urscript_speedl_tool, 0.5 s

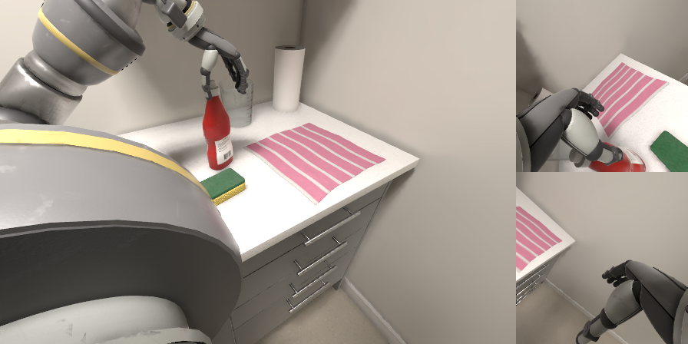R 169 18 120, 0 100 0, 85 0 52, 81, tips 13 -10 103, 18 89 104, 3 90 105, -11 90 102, -24 88 86. L -65 141 449, 0 100 0, -86 0 -52, 61, tips 13 -3 104, 18 -77 105, 3 -76 105, -10 -78 102, -23 -78 90. Camera 359, 0 61 79, 100 0 0

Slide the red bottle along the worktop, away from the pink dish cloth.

speedl(in_tool([0.000, 0.000, 0.000, 0.00, 0.00, 0.00]), a=5) # right
rq_move(0) # right
set_thumb([0.000, 0.000, 0.000]) # right
set_index([0.000, 0.000, 0.000]) # right
set_middle([0.000, 0.000, 0.000]) # right
set_ring([0.000, 0.000, 0.000]) # right
set_little([0.000, 0.000, 0.000]) # right
speedl(in_tool([-0.107, 0.011, 0.023, 0.00, 0.00, 0.00]), a=5) # left
rq_move(113) # left
set_thumb([0.000, -0.019, 0.000]) # left
set_index([0.000, 0.021, 0.001]) # left
set_middle([0.000, 0.016, 0.000]) # left
set_ring([0.000, 0.016, 0.000]) # left
set_little([0.001, 0.023, 0.002]) # left
